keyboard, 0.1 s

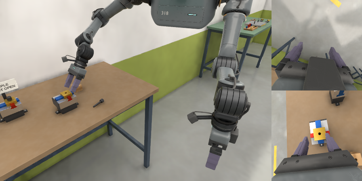R -360 514 857, -43 80 -42, -70 0 71, 58. L 253 498 406, 0 100 0, -45 0 -89, 94. Base. Camera 644, 0 53 85, 100 1 0

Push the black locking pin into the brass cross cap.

R> d19 f8 w7 q1 x6
